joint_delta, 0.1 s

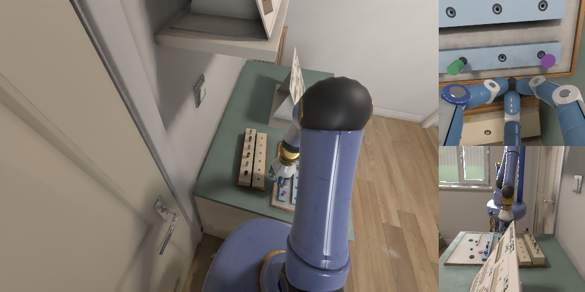R joints -21 33 -17 124 13 28 -151, 420 30 61, -5 -6 -100, -83 56 1, 8, tips 0 -13 146, 11 8 145, -7 4 144. Torso joints 586. Base. Camera 11 172 781, 57 17 -80, 28 -96 0

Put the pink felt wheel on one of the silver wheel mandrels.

R523484483507507513519492t500503499i498496498m500500500 B500500500
